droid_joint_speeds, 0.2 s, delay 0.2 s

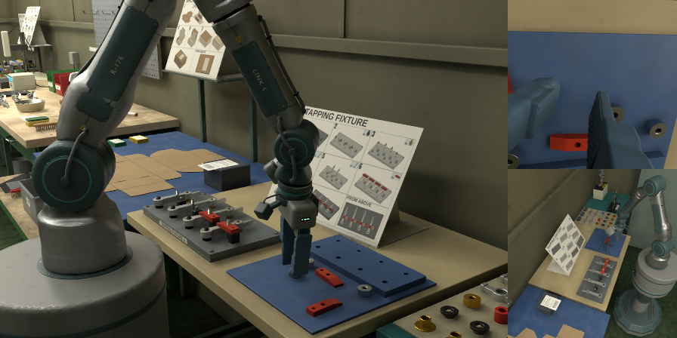R joints 37 24 131 18 29 -31, 366 -202 64, 6 14 -99, 37 92 16, 33. Torso joints 225. Base. Camera -344 -984 560, 60 75 -28, 78 -63 -3

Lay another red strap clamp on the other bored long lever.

[0.21, 0.18, -0.23, -0.13, 0.12, -0.55, 0.64, 0.000, 0.000, 0.000, 0.00]
